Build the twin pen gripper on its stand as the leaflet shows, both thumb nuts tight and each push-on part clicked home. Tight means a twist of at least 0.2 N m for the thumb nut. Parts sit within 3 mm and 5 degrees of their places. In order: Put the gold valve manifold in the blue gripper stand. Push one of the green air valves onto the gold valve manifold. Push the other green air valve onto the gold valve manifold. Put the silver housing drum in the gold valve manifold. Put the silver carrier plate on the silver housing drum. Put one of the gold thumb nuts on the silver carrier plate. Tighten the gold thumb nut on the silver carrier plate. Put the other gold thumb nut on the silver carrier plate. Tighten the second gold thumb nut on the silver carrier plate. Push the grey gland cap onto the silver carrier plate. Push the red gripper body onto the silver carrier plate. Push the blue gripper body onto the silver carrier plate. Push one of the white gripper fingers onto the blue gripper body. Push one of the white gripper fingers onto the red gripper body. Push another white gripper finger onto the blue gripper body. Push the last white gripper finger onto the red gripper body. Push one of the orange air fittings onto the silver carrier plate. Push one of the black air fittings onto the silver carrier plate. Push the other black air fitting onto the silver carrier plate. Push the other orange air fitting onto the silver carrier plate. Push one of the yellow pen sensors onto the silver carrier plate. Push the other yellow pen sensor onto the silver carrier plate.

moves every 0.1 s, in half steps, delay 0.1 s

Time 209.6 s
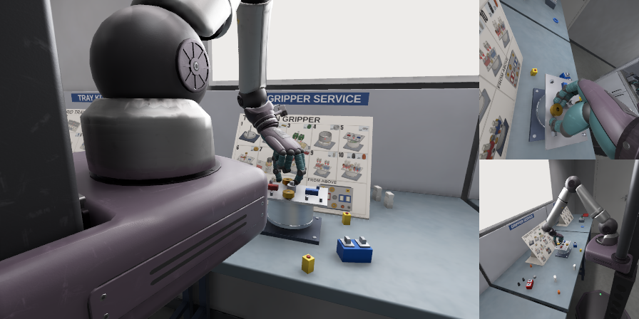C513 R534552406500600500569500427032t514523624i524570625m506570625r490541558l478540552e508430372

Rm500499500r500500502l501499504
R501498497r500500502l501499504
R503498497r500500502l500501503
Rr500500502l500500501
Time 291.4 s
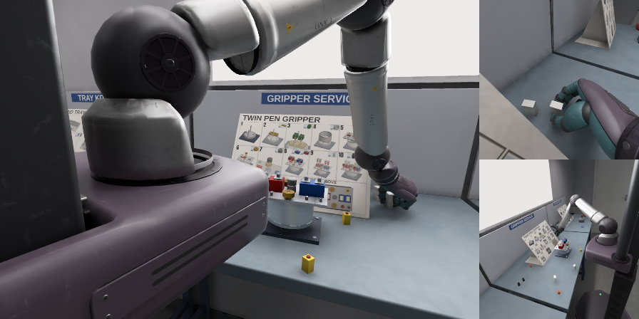C513 R615575426508583556599500485016t515532625i524562626m506563626r490540566l479539560e549461361

Rt500504499i500497499m500498499
R497502499t501512496i499495498m500495497r500500498l500500498
Rt502520492i498492496m499492495r500500497
Rt502522491i498490496m499490495l501500497
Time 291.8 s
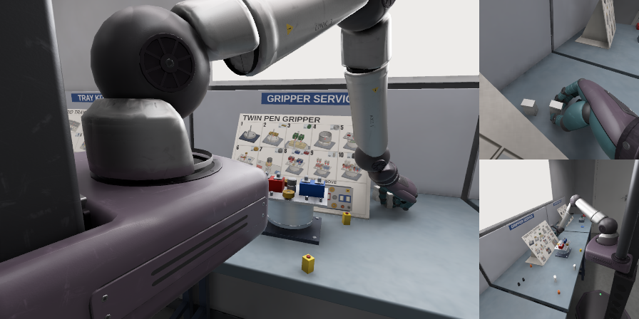C513 R615575426508583556599500485012t516533625i524560626m506560625r490540565l478539559e550462361

Rt502522492i498488496m499490496r500500497
R499496498r500500497l501501497
R499478498t501521492r500500497
R497454497r500500497l500500498
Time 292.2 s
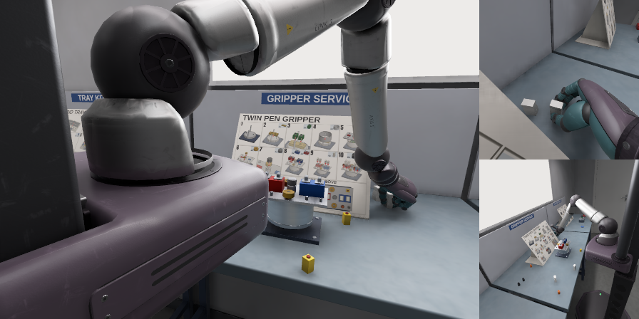C513 R615575426508583556599500485011t516534624i524560626m506560625r490540562l479540555e550462361

R495420493r500500497l500500498
R487398484500502500500
R467388458500506500500m500489495r500501498l500501498
R443392429500508500500
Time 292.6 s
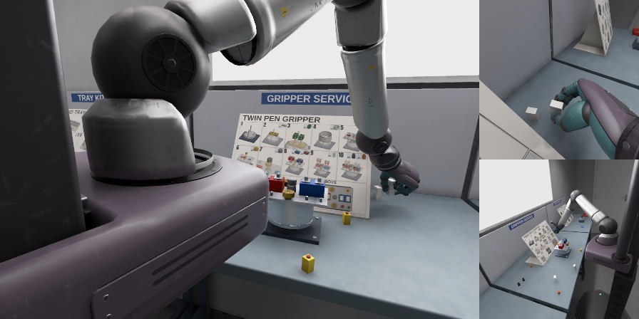C513 R614565425508583556599500485011t515534624i524559626m506560625r490540559l479540553e545453360

R422416399500510500500
R408444383498510501500t502521492r499501499l500501499e458412418
R394466380498512501500
R383474385500512500500
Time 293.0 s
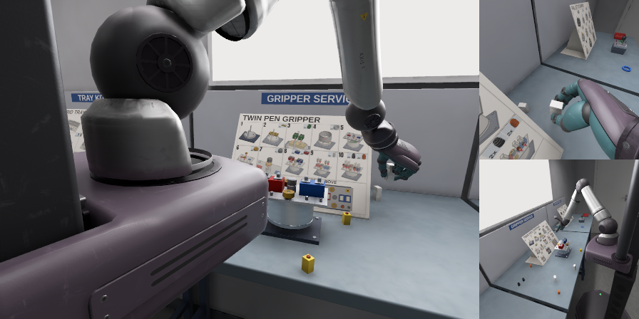C513 R603549411512583555598500479011t515534624i524559626m507560625r490541557l478541552e536435350

R369472402500512500500t503521492r500501499
R359470419500510500500
R349464447500510500500
R348462470501510502500
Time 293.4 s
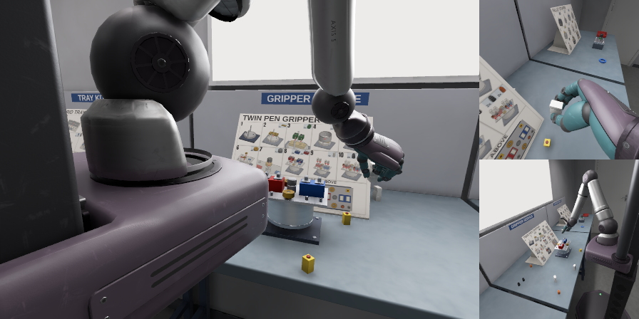C513 R582544393516583554596499472011t515534624i524559626m507560625r490542556l478542551e526424341

R359466486501508502500
R378476494498506501500
R406490499498504501500
R435502500
